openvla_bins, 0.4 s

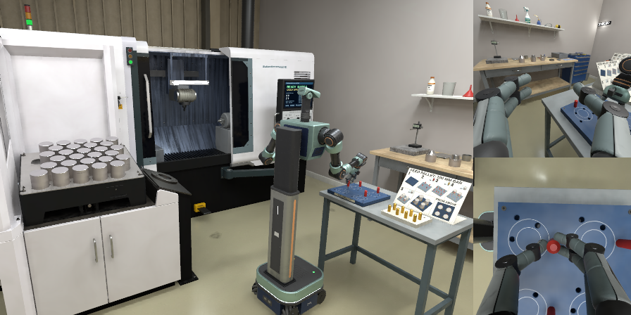R 916 197 2594, -24 82 52, 81 -13 57, 11, tips 0 -15 145, 12 11 146, -12 15 146. L 760 -85 2772, 100 1 1, 1 26 -96, 66, tips 0 42 145, 12 -41 147, -12 -41 147. Base. Camera 926, 2 -97 -25

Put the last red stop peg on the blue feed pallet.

127 134 131 132 128 120 0 128 128 128 128 128 128 128 128 128 128 128 128 128 128 128 135 128 128 128 128 128 128 128 128 128 128 128 128
